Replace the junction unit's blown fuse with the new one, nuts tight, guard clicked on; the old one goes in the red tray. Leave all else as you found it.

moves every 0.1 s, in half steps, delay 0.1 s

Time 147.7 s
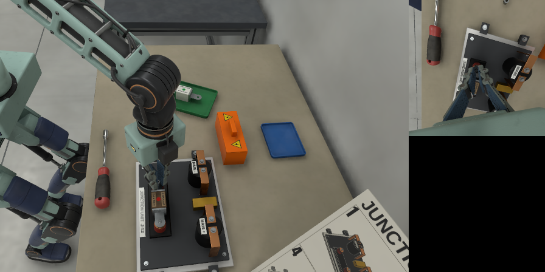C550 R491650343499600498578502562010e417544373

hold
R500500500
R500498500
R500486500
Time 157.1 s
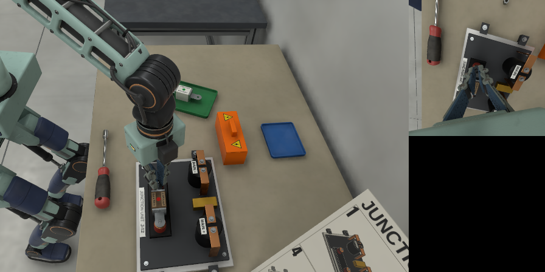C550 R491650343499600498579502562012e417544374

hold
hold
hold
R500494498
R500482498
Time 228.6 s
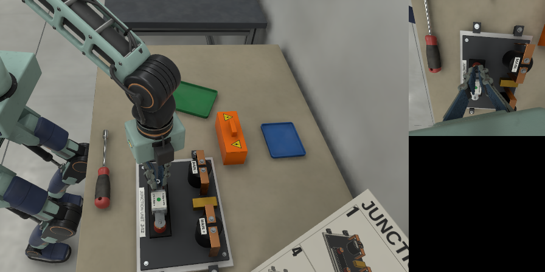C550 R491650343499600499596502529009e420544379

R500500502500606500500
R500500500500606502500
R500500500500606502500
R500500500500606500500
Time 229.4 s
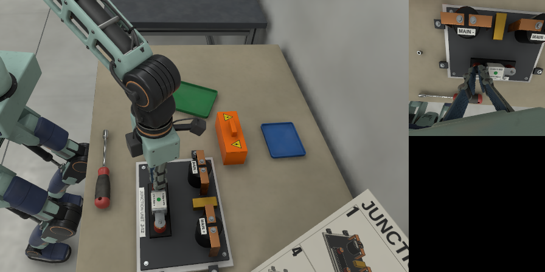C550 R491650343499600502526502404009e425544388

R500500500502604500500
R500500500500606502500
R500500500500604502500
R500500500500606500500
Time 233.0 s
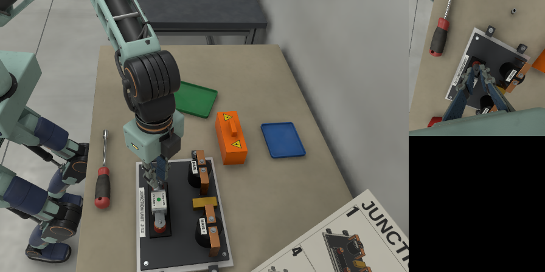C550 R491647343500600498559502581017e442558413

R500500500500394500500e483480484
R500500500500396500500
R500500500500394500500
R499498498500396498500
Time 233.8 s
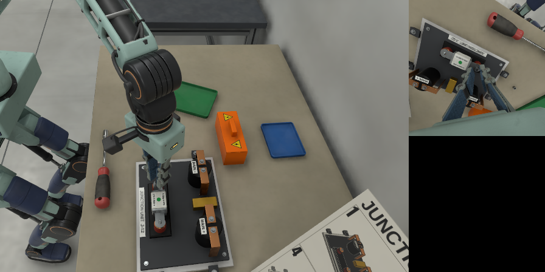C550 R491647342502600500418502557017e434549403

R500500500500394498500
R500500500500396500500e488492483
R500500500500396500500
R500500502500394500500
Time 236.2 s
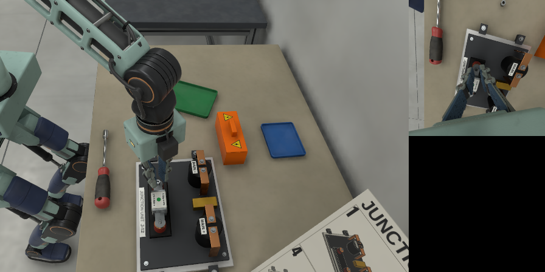C550 R491648343499600498579502562017e418543377

R500510500
R500504500
hold
hold
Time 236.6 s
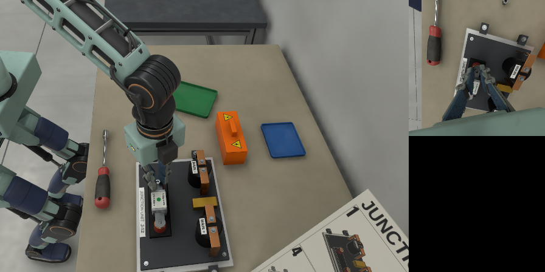C550 R491650343499600498579502561017e419544377

R500500500500500500484
hold
hold
hold
hold
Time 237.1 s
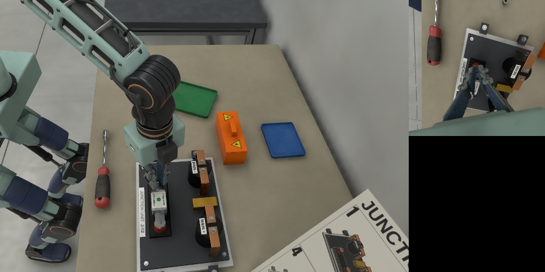C550 R491650343499600498579502561010e419544377

hold
R500500500500508500500
R500502500500522500500
R500502500500548500500
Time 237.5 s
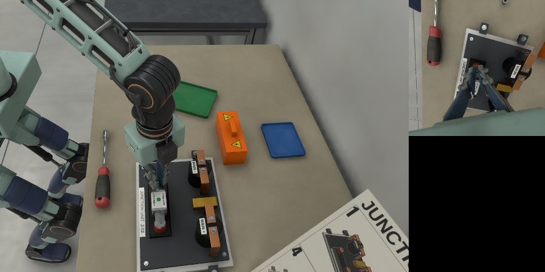C550 R491650343499600498582502558009e419544377

R500502500500580500500
R500502500500598502500
R500502500500604502500
R500502500500606502500
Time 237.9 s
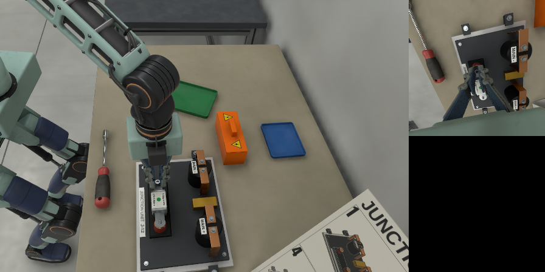C550 R491650343498600499599502510009e420543380

R500502500500604500500
R500502500500606500500
R500502500500606502500
R500502500500604502500e518506527
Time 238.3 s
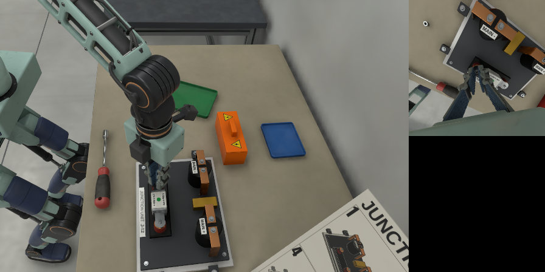C550 R491650343498600501569502428009e423544385

R500502500500604500500
R500502500500606500500
R500502500500606500500
R500502500500606500500
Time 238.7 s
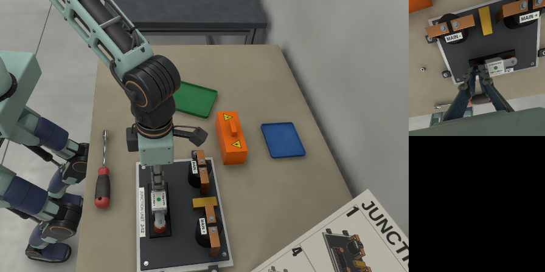C550 R491650343499600502496502400009e426545391

R500502500502606500500
R500500500502604500500
R500500500500604502500
R500500500500604502500e520512527
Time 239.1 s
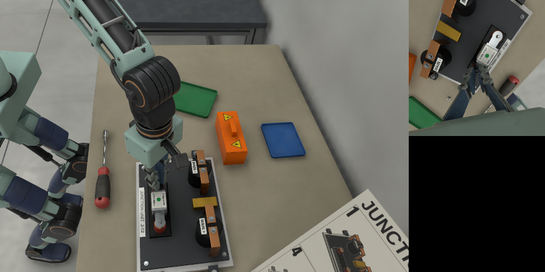C550 R491650343501600503432503426009e428546394

R500500500500606500500
R500500500500606500500
R500500500500604500500
R500500500500604500500
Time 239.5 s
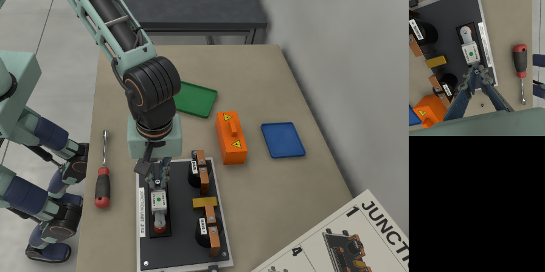C550 R491650342502600502400503497009e432548399

R500500500500606502500
R500500500500606502500e522522530
R500500500500606500500
R500500500500606500500
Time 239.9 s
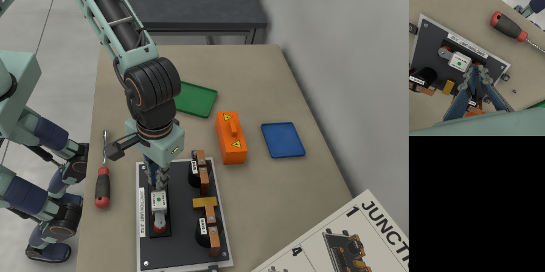C550 R491650342503600500435502576009e437553406

R500500500500604502500
R502500500500604502500
R502500500500604500500
R500500500500604500500
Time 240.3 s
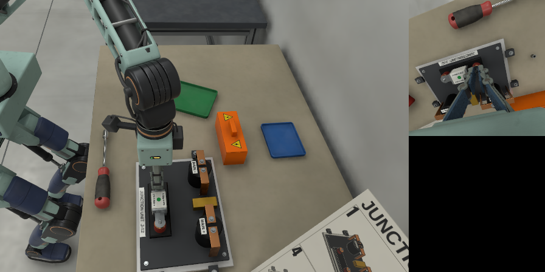C550 R491650342501600499500501600009e440556410

R500500500500604500500e521528523
R502500500500590502500
R502500500500564502500
R502500500500534500500
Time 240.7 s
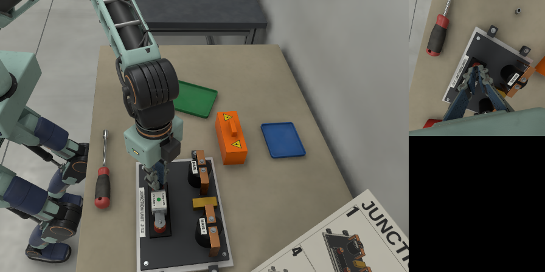C550 R491650343499600498572502569009e445562415

hold
R500500500498502500500
hold
R500500500500500500500
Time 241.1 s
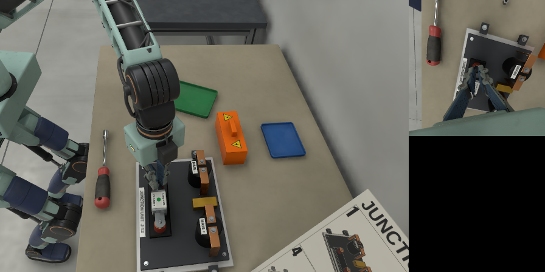C550 R491650343499600498579502562009e445562415

hold
hold
R502500500500500500514
R502500500500500500507
hold
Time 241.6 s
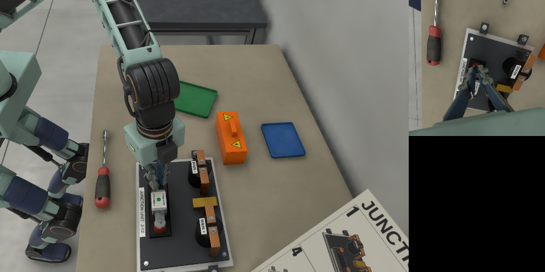C550 R491650343499600498579502561012e445563415

hold
R498494500
R498482500
R500478498500490500500
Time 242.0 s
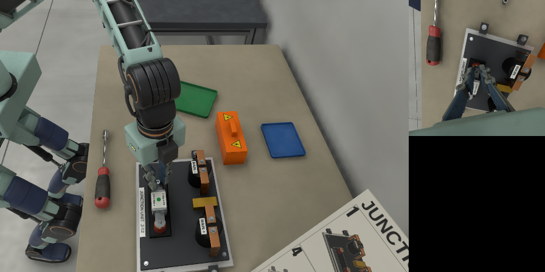C550 R491650343499600498579502561017e445562415

R500488498500476500500
R500498500500452500500
R500502502500420500500
R500500502500400500500
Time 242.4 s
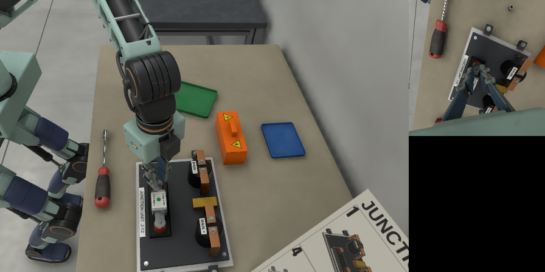C550 R491647342500600498559502581017e442558413

R498500500500398500500e484480482
R498500500500396500500
R500500500500394500500
R500498500500394500500
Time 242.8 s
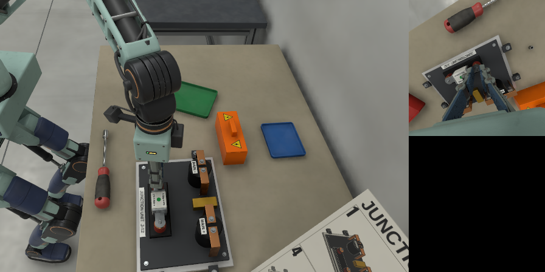C550 R491647342501600498494502600017e439555410

R500498500500394500500
R500500500500396498500
R500500498500396498500
R500500500500396500500
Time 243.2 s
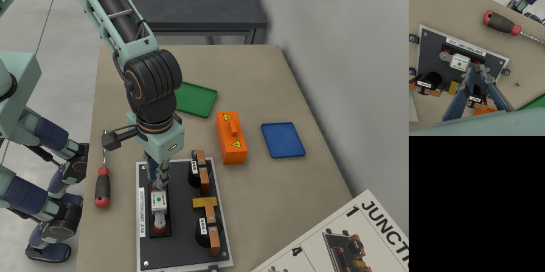C550 R491647342503600500424502565017e434550404

R502500500500394500500e488488481
R500500500500394500500
R500500500500394500500
R500500500500396500500
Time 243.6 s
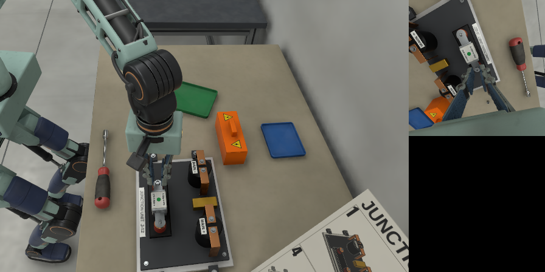C550 R492647343502600502400502490017e431547400

R500500500500396500500
R500500500500394500500
R500500500500396500500
R500500500500394500500
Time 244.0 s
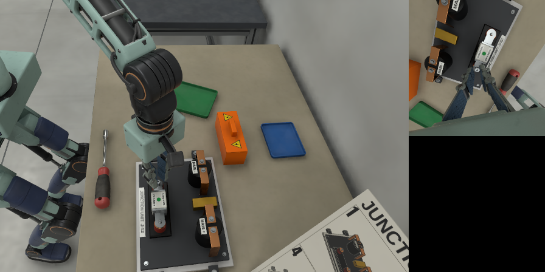C550 R492647343500600502445502416017e427545393

R500498500500394500500
R500500500500392500500e488496483
R500500500500392500500
R500500500500394500500
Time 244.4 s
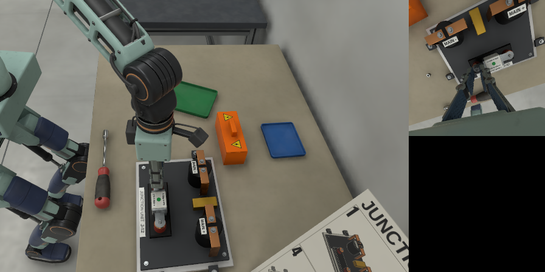C550 R491647343499600502512502401017e425544390

R500498500500396500500
R500500500500394500500
R500500500500396500500
R500500500502396500500
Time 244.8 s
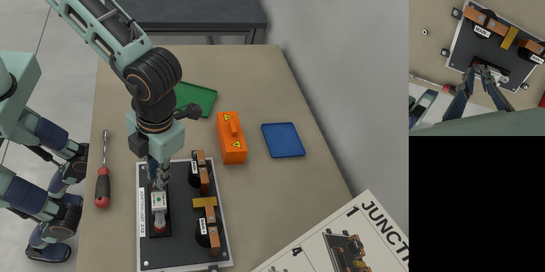C550 R491647343498600500580502440017e422543385

R500500500500394500500
R498502500500396498500
R500500500500396500500
R500500498500410500500e495502488
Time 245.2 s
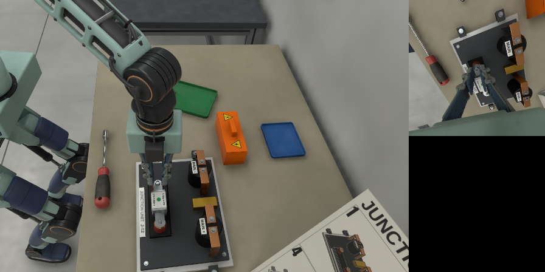C550 R491647343498600499599502515017e419543380

R500500500500438500500
R500506502500466500500
R500514500
R500518500500498500500
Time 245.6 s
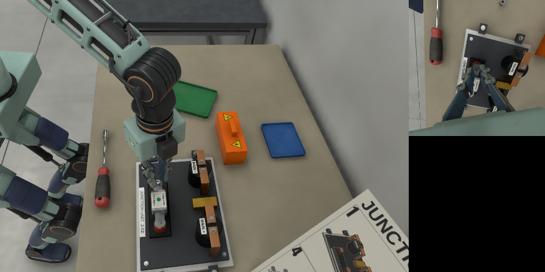C550 R491647343499600498579502561017e418543378

R500512500
R500506500
hold
hold
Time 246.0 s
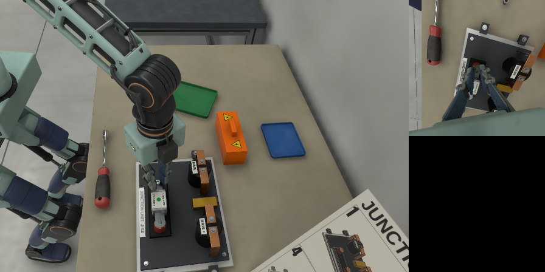C550 R491650343499600498579502562017e419544378

hold
R500500500500500500484
hold
hold
hold
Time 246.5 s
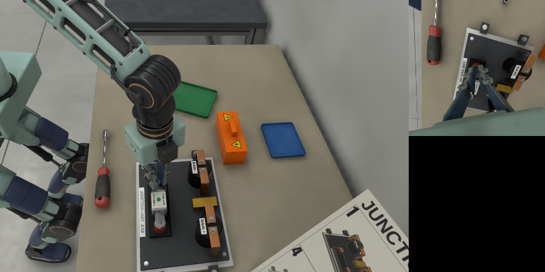C550 R491650343499600498579502562010e419544378

hold
hold
R500500500500508500500
R500500500500524500500
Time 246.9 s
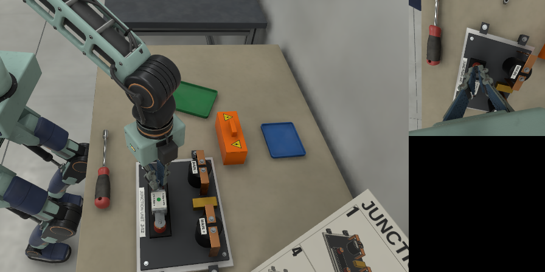C550 R491650343499600498579502561009e419544378

R500500500500550500500
R500502500500580500500
R500502500500598500500
R500500500500606500500
